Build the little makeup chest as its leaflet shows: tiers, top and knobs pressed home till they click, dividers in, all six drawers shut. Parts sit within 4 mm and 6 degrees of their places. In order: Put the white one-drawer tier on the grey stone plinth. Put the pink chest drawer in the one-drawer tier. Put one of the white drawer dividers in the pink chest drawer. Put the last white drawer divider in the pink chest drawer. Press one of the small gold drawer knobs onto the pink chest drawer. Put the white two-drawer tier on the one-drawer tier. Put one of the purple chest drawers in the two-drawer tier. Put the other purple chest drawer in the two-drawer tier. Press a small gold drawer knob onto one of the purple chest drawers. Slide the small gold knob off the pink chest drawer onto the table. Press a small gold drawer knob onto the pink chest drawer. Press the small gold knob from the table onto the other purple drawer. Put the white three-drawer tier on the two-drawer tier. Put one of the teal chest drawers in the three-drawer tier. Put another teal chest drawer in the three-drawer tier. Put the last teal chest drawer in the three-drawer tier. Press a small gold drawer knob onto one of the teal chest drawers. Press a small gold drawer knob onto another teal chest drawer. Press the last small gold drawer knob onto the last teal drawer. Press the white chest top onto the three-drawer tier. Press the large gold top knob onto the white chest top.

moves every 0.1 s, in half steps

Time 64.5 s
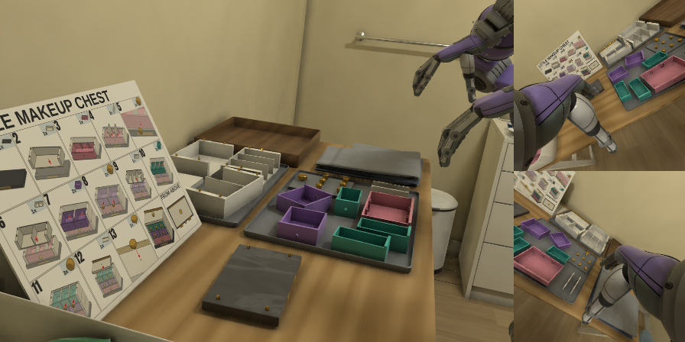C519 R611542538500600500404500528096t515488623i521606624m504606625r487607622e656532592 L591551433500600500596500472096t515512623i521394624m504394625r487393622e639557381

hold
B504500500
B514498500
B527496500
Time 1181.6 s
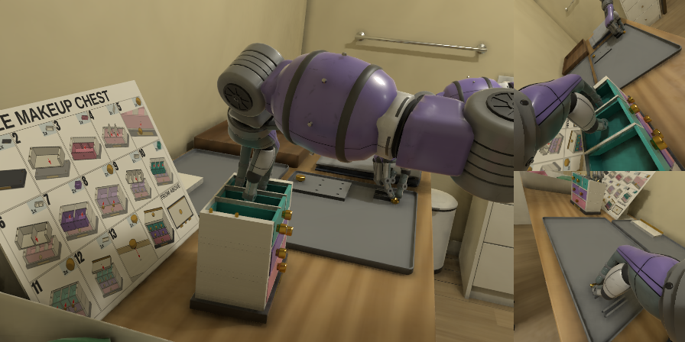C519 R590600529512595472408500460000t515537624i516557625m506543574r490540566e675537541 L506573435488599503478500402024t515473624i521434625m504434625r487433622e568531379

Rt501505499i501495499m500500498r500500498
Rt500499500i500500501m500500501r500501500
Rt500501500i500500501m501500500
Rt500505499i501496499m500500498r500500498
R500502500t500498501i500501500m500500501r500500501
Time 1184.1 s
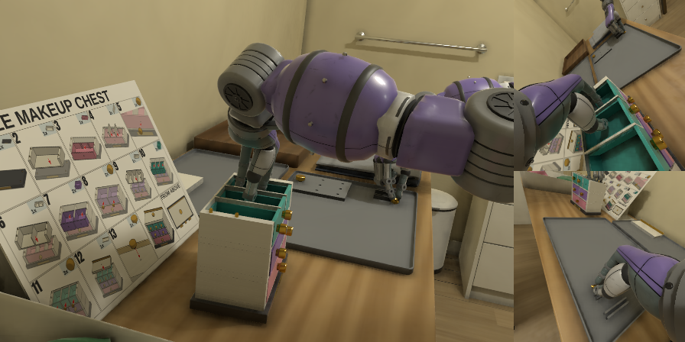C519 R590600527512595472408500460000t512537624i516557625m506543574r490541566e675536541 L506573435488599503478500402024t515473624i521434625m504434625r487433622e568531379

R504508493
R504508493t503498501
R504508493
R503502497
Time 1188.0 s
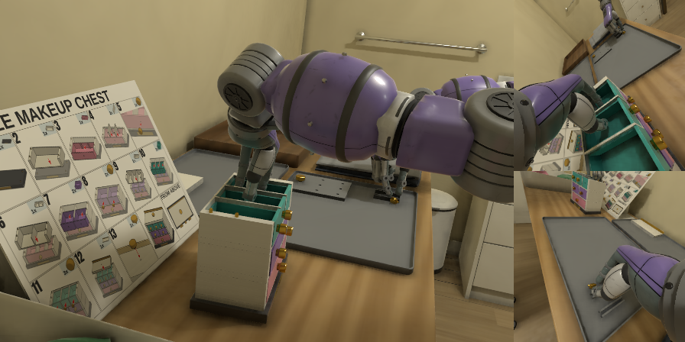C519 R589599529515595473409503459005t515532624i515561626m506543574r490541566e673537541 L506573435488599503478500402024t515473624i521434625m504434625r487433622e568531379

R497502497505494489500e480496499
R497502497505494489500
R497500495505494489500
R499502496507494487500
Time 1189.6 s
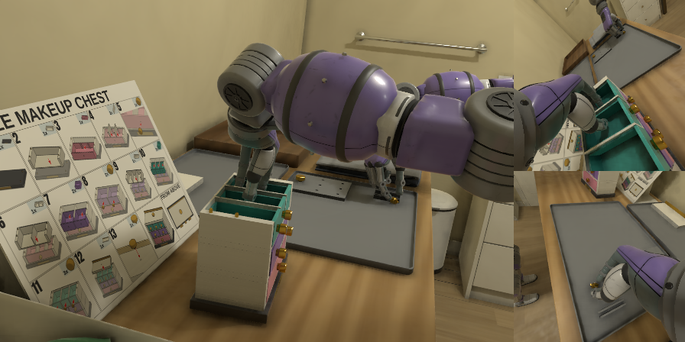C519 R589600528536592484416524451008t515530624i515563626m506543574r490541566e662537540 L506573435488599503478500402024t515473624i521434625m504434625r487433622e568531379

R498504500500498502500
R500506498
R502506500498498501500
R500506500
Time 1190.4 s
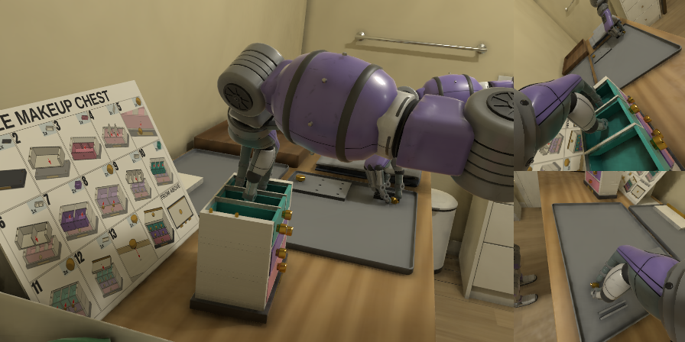C519 R589602528534593484417522449008t515530624i515563626m506543574r490541566e662538540 L506573435488599503478500402024t515473624i521434625m504434625r487433622e568531379

hold
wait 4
Rt500506500i501494500
hold
Rt500502500i501494500
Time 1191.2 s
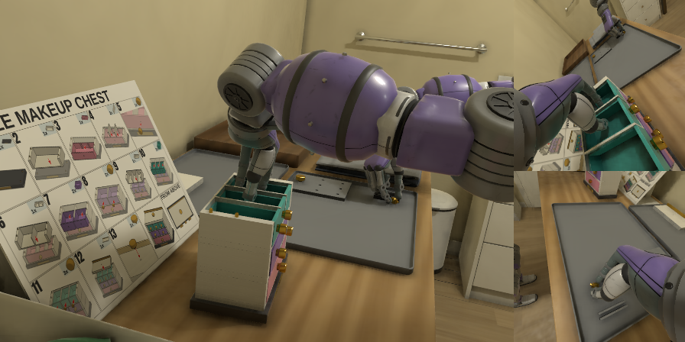C519 R589602528534593484417522449005t515531625i516559626m506543574r490541566e662538540 L506573435488599503478500402024t515473624i521434625m504434625r487433622e568531379

Ri501494500
Rt499503499i500496500
Rt500509498i501495498m500500499r500500499
Rt500510497i500495497m500500497r500500497
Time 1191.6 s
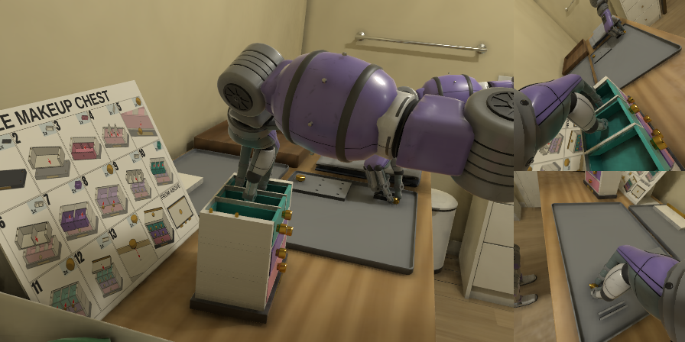C519 R588602528534593484417522449003t515531625i516554626m506543574r490541566e662538540 L506573435488599503478500402024t515473624i521434625m504434625r487433622e568531379

Rt500510498
Rm500500497r500500497
Rt500508498m500500497r500500497
Rm500500497r500500497
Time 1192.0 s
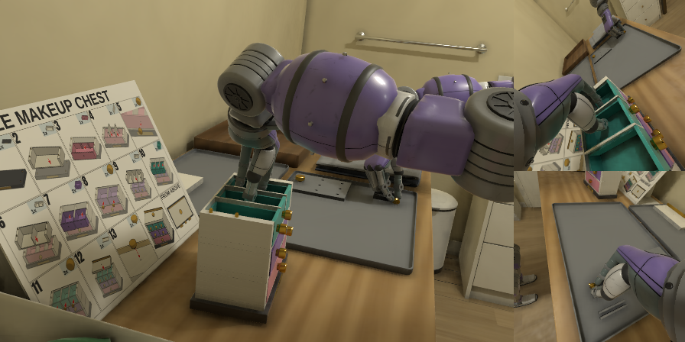C519 R589602528534593484417522449001t515533625i516554624m506544570r490541562e662538540 L506573435488599503478500402024t515473624i521434625m504434625r487433622e568531379

Rm500500497r500500497
hold
hold
Rm500500499r500501499
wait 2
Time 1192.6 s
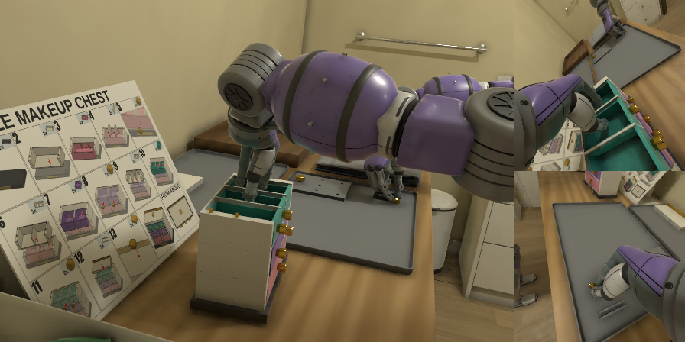C519 R589602528534593484417522449001t515533625i516554624m507544567r490541559e662538540 L506573435488599503478500402024t515473624i521434625m504434625r487433622e568531379

R500502498
R501502496
R501502494
hold
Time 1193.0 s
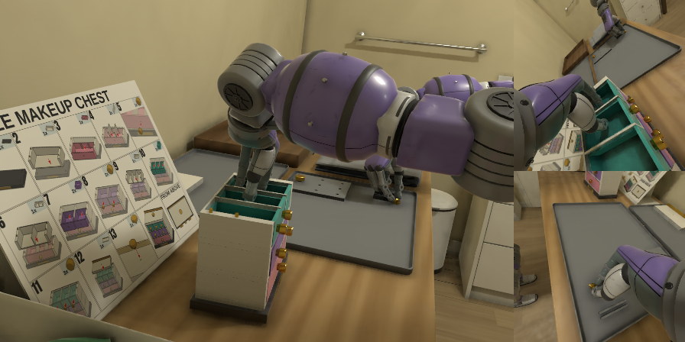C519 R589602528534593484417522449001t514533625i516554624m507544567r490542559e662538540 L506573435488599503478500402024t515473624i521434625m504434625r487433622e568531379

R501502494
R501502494
R501502494
R501500494
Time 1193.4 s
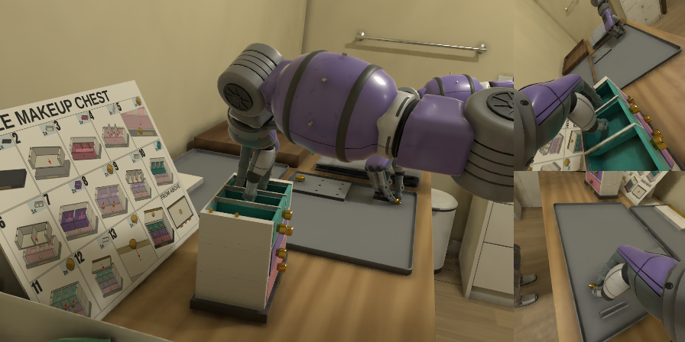C519 R589602527534593484417522449000t514533625i516554624m507544567r490542559e663538540 L506573435488599503478500402024t515473624i521434625m504434625r487433622e568531379

R501500494
R501502494t503507498i500498499
R501502494
hold
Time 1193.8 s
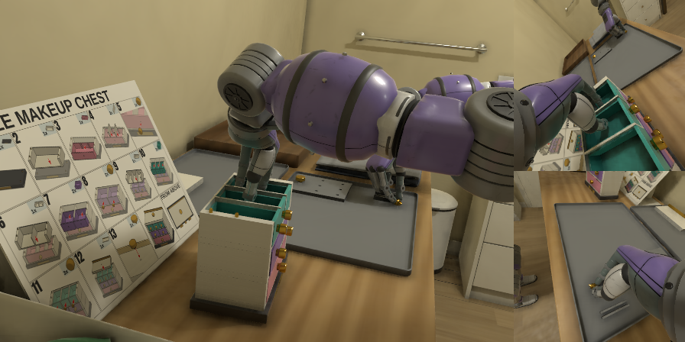C519 R589602526534593484417522449000t514534624i516554624m507544567r490542559e663538540 L506573435488599503478500402024t515473624i521434625m504434625r487433622e568531379

R501502494
hold
hold
hold
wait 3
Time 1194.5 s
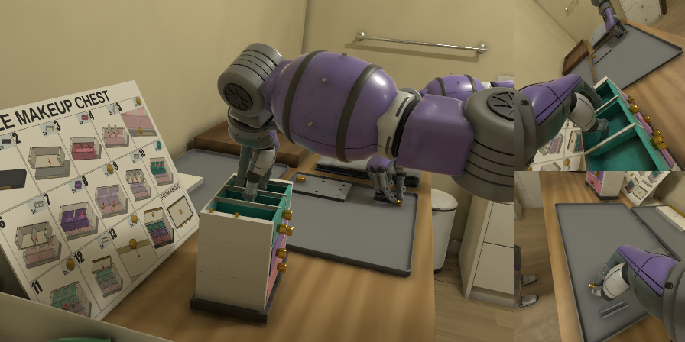C519 R589602525534593484417522449000t515534624i516554624m507544567r490542559e663538540 L506573435488599503478500402024t515473624i521434625m504434625r487433622e568531379

R500500498t501503500i500499500
Rt500499500i500499500
R500500500i500501500
Rt500498500i500502500
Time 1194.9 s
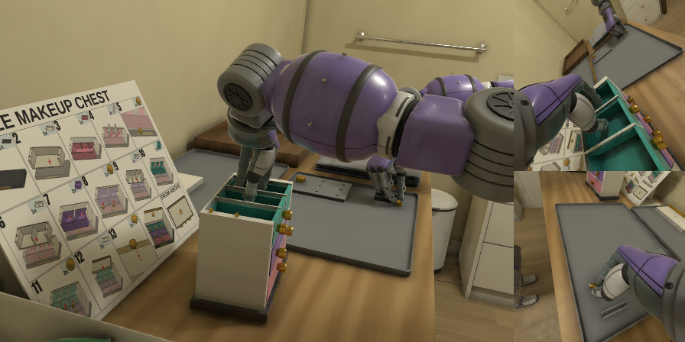C519 R589602525534593484417522449001t514533624i516555625m507544567r490542559e663538540 L506573435488599503478500402024t515473624i521434625m504434625r487433622e568531379

Rt500498500i499503500
Rt500497500i499504500
Rt500493499i499508500m500500502r500499503
Rt501493500i499508501r500499505
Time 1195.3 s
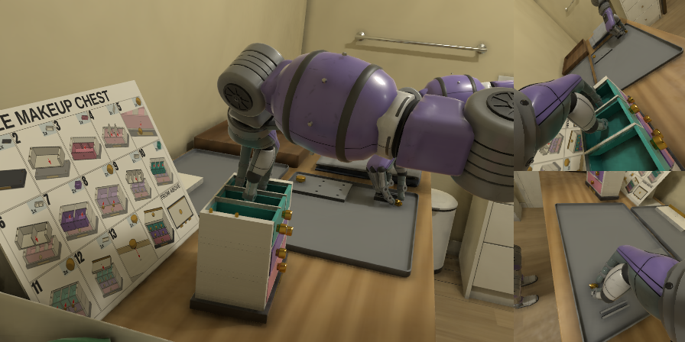C519 R589602525534593484417522449008t515529624i516561625m507544568r490541560e663538540 L506573435488599503478500402024t515473624i521434625m504434625r487433622e568531379

Rt500493500i499507501m500500502r500499505
Rt501499500m500500502r500500504
R500498500t500502500m500500502
Rm500500502
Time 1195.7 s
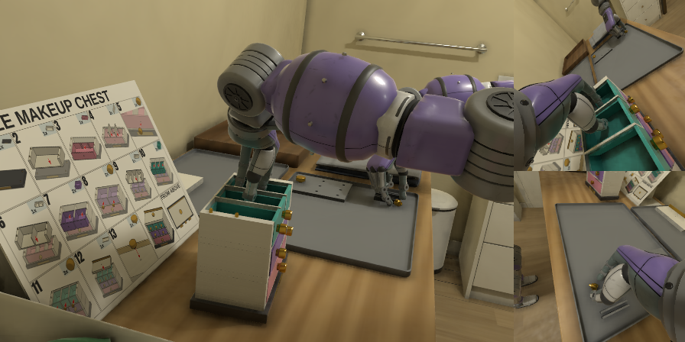C519 R589602525534593484417522449014t515526624i515566625m507544570r490541565e663538540 L506573435488599503478500402024t515473624i521434625m504434625r487433622e568531379

R500496502500500502500m500500502r500500501
R500496500499502504500m500500502
R502496500497504505500m499500502
R502496500496506507500m499500502
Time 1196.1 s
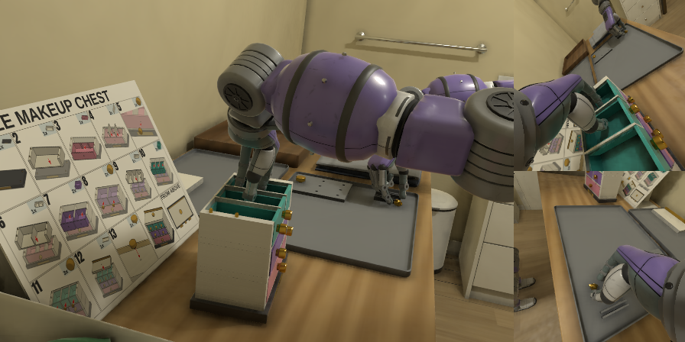C519 R589601525531593482415518450013t515527624i515566626m506543573r490541566e665538541 L506573435488599503478500402024t515473624i521434625m504434625r487433622e568531379

R504498501496506509500m500500502
R506498501495508511500
R506498501493508511500m500500501
R504498501493508511500
